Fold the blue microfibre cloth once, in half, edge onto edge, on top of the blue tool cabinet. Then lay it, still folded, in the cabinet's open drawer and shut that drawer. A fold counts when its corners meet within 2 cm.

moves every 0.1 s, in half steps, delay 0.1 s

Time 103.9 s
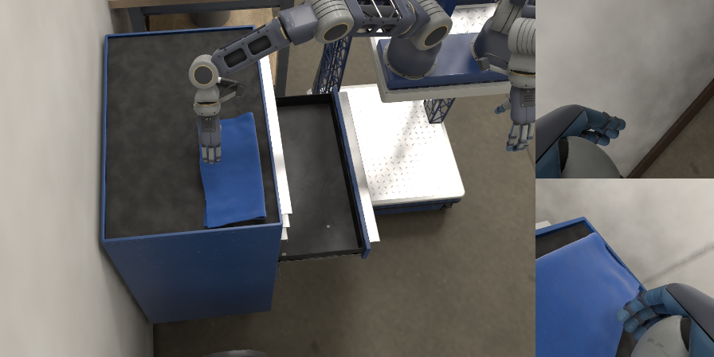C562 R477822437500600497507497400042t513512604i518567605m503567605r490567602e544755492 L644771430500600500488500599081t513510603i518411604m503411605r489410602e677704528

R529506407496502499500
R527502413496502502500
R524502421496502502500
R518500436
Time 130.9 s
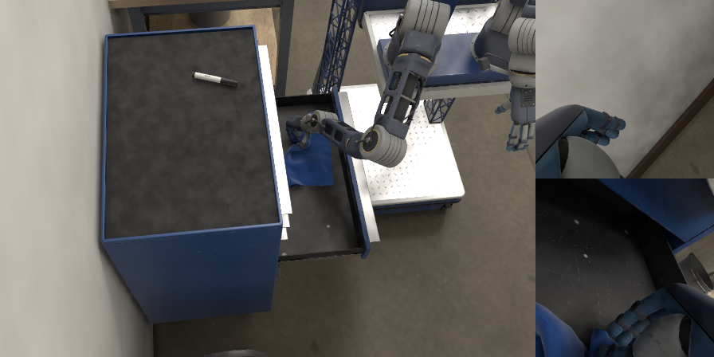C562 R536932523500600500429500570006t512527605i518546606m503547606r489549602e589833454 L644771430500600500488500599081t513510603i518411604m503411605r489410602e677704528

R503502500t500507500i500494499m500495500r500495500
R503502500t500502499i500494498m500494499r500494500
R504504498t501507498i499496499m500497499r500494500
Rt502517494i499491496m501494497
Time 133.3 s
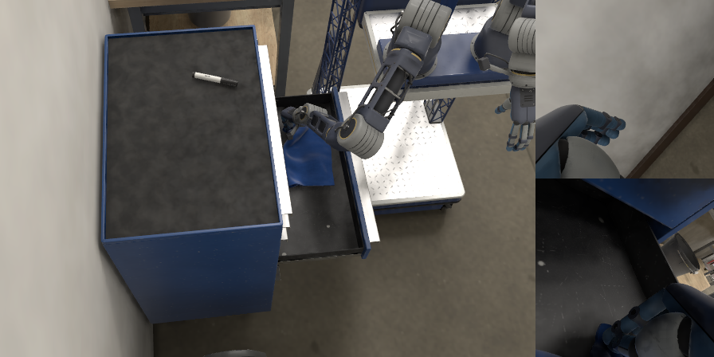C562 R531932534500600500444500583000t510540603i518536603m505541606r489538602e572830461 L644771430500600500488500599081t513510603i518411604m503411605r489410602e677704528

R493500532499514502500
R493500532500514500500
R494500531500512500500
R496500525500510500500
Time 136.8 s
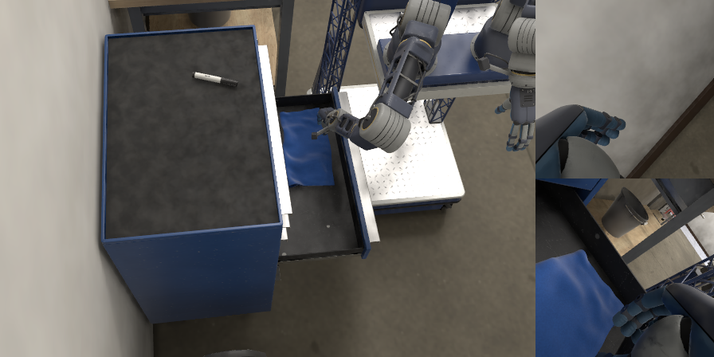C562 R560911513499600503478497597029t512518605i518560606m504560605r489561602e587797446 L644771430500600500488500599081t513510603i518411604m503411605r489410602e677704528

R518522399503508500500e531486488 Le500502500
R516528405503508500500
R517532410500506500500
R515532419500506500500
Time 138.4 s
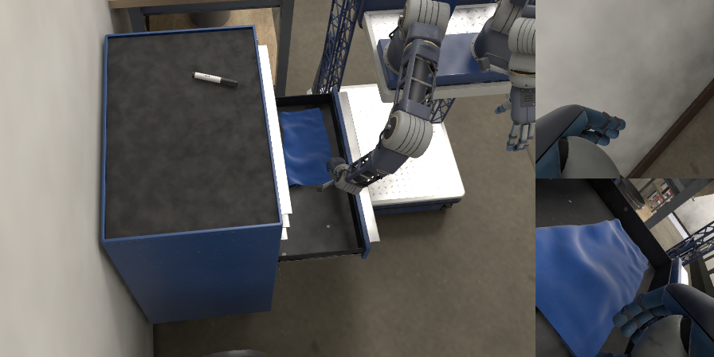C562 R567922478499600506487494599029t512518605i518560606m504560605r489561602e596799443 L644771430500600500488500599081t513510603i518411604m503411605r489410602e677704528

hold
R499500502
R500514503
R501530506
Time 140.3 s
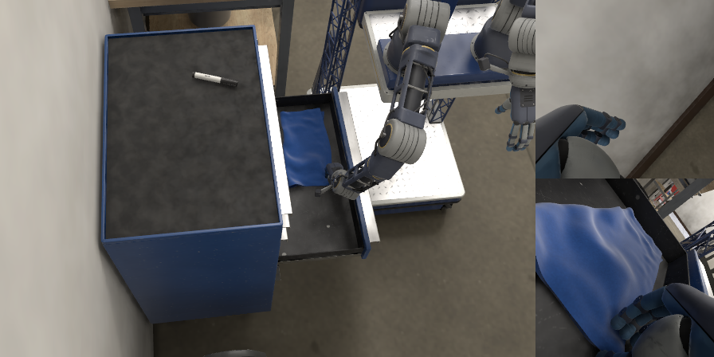C562 R567933480499600505487494599022t512521605i518555606m504556605r489556602e596811445 L644771430500600500487500599081t513510603i518411604m503411605r489410602e677704528

R500502503t500506499i500492499m500495500r500495500
R500502503t500505500i500493499m500495500r500495500
Ri500494500m500496500r500495500
R502504501t500504500i500494500m500496500r500494500
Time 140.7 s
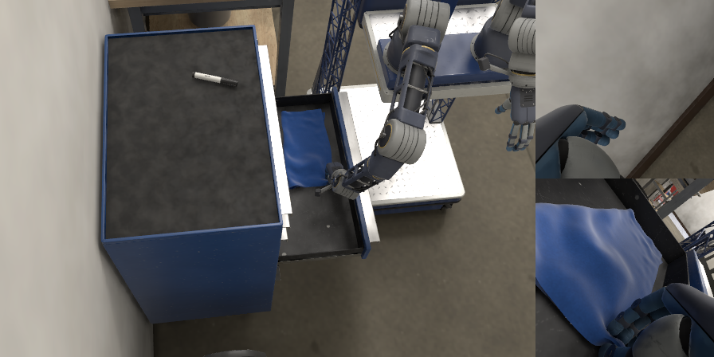C562 R567933480499600506487494599008t513528605i518547606m504549605r489549602e596811445 L644771430500600500488500599081t513510603i518411604m503411605r489410602e677704528

R502504501t500506500i500494499m500495500r500494500
R500504500t500507499i500497499m500495500r500494500
R500504500t499502499m500495500r500494500
Rm500494500
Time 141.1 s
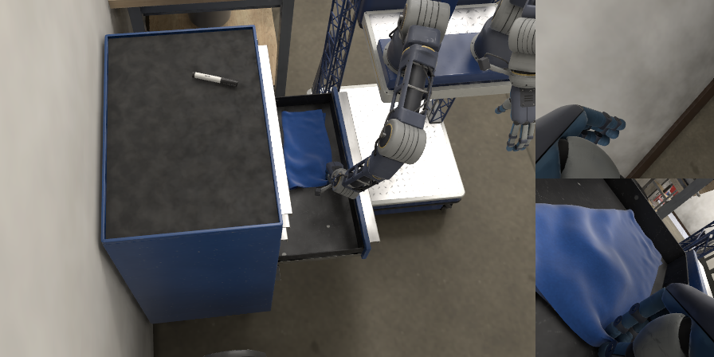C562 R567933481499600506487494599004t513529606i518545606m504546606r489542603e596811445 L644771430500600500488500599081t513510603i518411604m503411605r489410602e677704528

R500502500t500511497i499493498m500498499
Rt501520493i499489496m500497497
Rt502527490i498486494m500496497
Rm500495497
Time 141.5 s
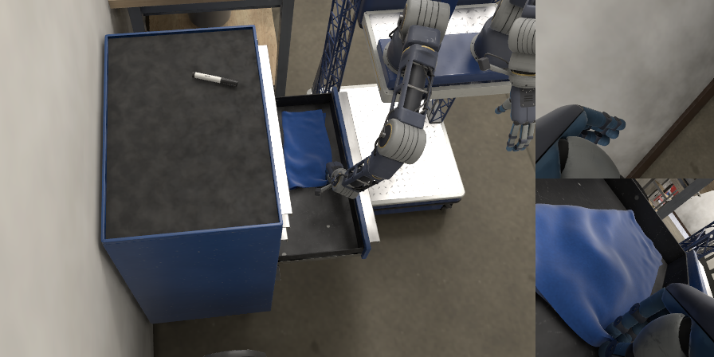C562 R567933481499600506487494599002t513529605i518544606m503544605r489539603e596811445 L644771430500600500488500599081t513510603i518411604m503411605r489410602e677704528

hold
Ri503484494m501494497
hold
hold
R502498501
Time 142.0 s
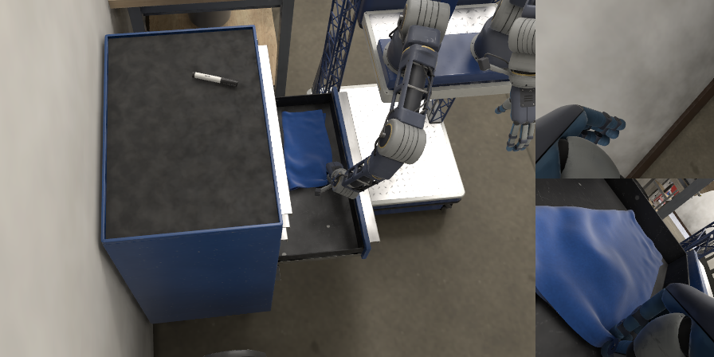C562 R567933481499600506487494599002t512531605i514545606m503545605r489539603e596811445 L644771430500600500488500599081t513510603i518411604m503411605r489410602e677704528

R499494502502500501500t504525489
R497488500504500501500m500493497
R496480502510500500500
R493468502516500502500
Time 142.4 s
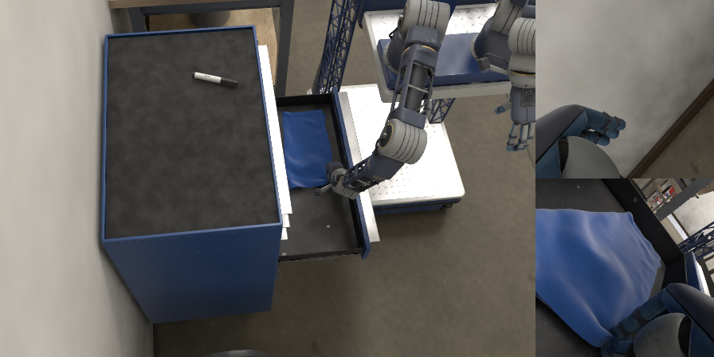C562 R566931481499600508487492599002t512531605i514545606m503545605r489539603e597810444 L644771430500600500488500599081t513510603i518411604m503411605r489410602e677704528

R490460503522500504500
R491454506525500504500
R494458505523500502500
R494466505518500503500
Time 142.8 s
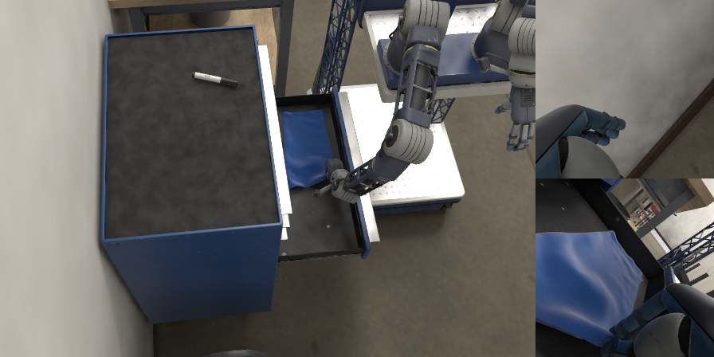C562 R564923482497597524487476596002t512531605i514546606m503545606r489539603e601808443 L644771430500600500488500599081t513510603i518411604m503411605r489410602e677704528

R495478504512500501500
hold
hold
hold
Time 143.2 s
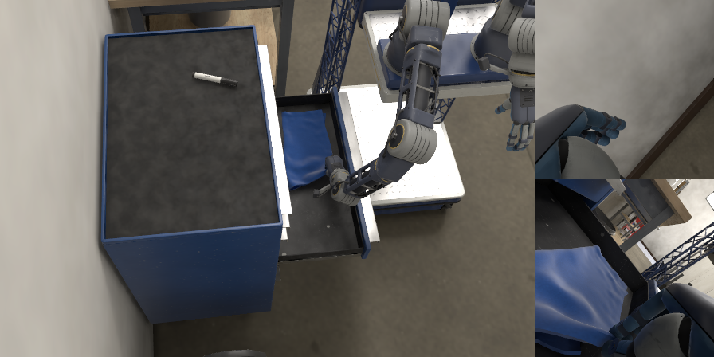C562 R563919482496595531487469594001t512531605i514546606m503545606r489539603e601808443 L644771430500600500488500599081t513510603i518411604m503411605r489410602e677704528

hold
R490510513504500501500
R482522524510500503500
R478528529513500502500
R480528523513500502500
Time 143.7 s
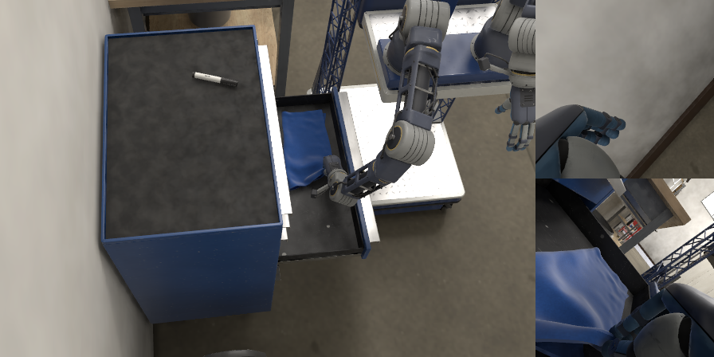C562 R561922485495594534488465593001t511532605i514546606m503545606r489539603e601812444 L644771430500600500488500599081t513510603i518411604m503411605r489410602e677704528

R490532510
R500532497503500500500
R510522487
R513510482
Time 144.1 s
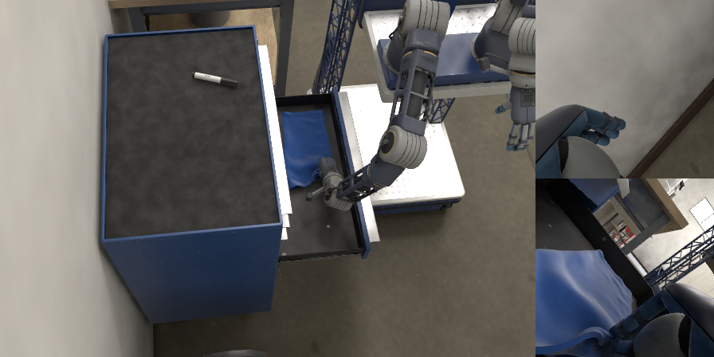C562 R559928487494591540488459591001t511532605i514546606m503545606r489539603e599822447 L644771430500600500487500599081t513510603i518411604m503411605r489410602e677704528

R510504487
hold
hold
hold
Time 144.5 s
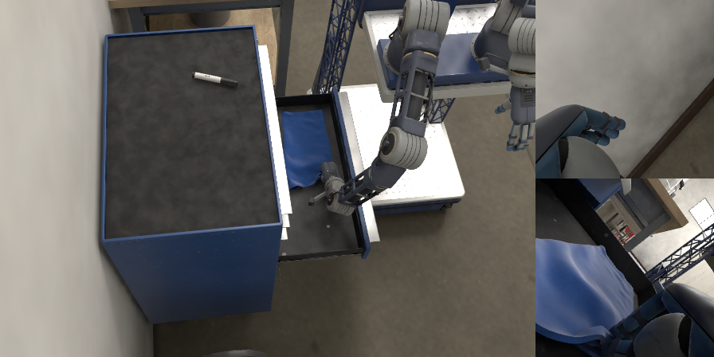C562 R561930484494591540488459591001t511532605i514546606m503545606r489539603e600824447 L644771430500600500488500599081t513510603i518411604m503411605r489410602e677704528

R498498503t503521491i503485494m501495497r500501500e492498501
R495498506t502508497i503495498m501503499r500508500
R496496509t500493499i502511500m500511499r499515501
R496496509t500487500i499515500m500513500r500519500
R497492508t500485500i500514498m500511500
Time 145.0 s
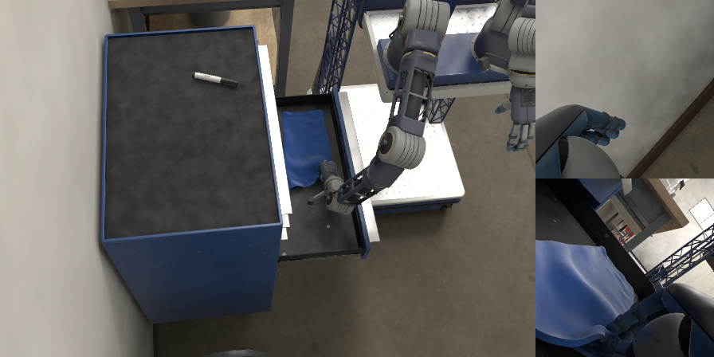C562 R560930485495591540488459591005t513532604i518548606m503550605r489546603e599823448 L644771430500600500487500599081t513510603i518411604m503411605r489410602e677704528

R499484504t500491500i500507499r501508499
R499468504t500497500i500501499m500502500
R500456507497500500500
R499458512488500499500i500499500
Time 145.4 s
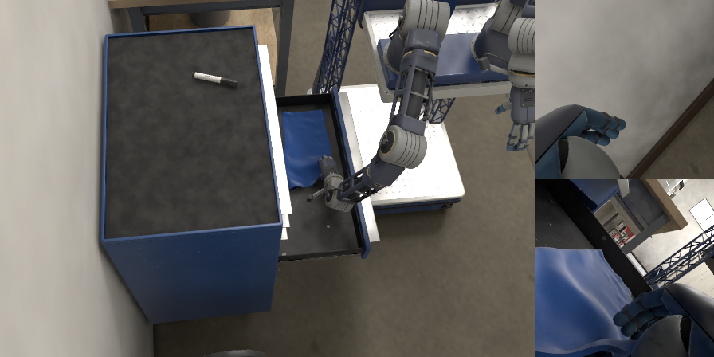C562 R560926486494591540488459591030t513518604i518561605m503560605r489560602e599820446 L644771430500600500487500599081t513510603i518411604m503411605r489410602e677704528

R496466515477500498500m500499500
R497472518471500496500
R497472518472500497500
R498476516477500498500
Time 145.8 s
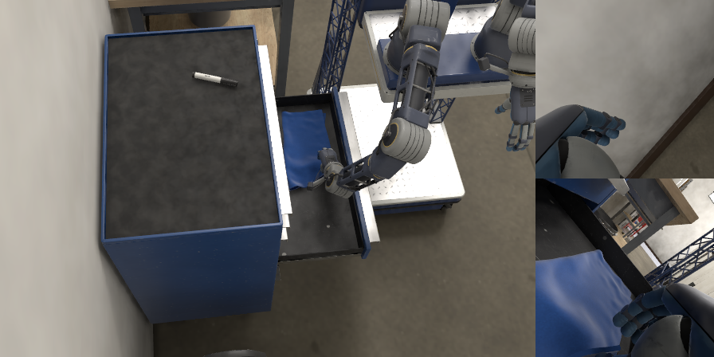C562 R559919489496596527487473595029t513518605i518560605m503560605r490560602e597807444 L644771430500600500488500599081t513510603i518411604m503411605r489410602e677704528

R498482513482500497500
hold
R500496503497500500500
hold
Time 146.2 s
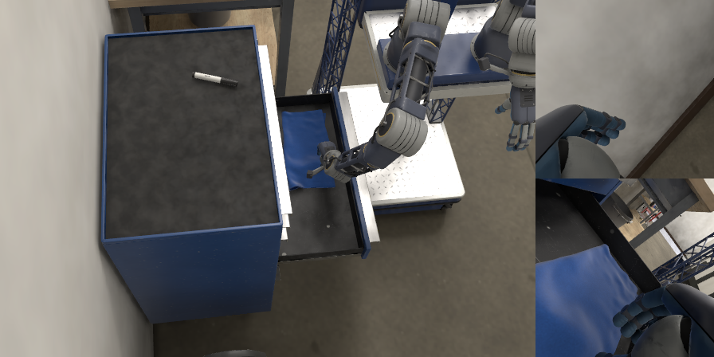C562 R559916491498599514487486598029t513519605i518560605m503559605r490560602e593798444 L644771430500600500487500599081t513510603i518411604m503411605r489410602e677704528

hold
R512506487494502498500i500501500m500501500r500501500
R526516469487500498500
R535528454481500498500
